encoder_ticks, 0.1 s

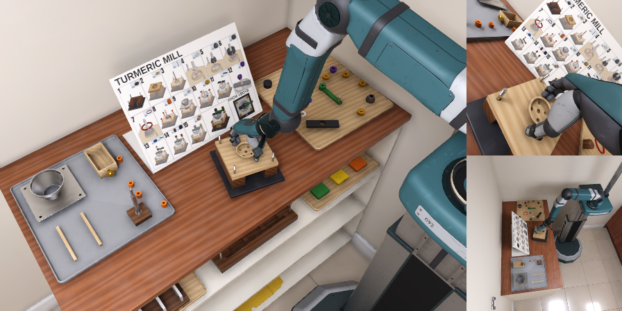R joints 85 69 102 -28 -1, 121 -536 80, -1 0 -100, 10 -100 0, 67, tips 16 6 124, 21 88 125, 5 89 125. Torso joints 980. Base. Camera 625 48 1029, -38 -49 -78, -78 63 -1
3016,2830,3206,1734,2039,67,16,6,124,21,88,125,5,89,125,980,0,0,2048

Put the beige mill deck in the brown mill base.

3016,2829,3205,1734,2039,70,15,5,124,21,89,125,4,89,125,980,0,0,2048
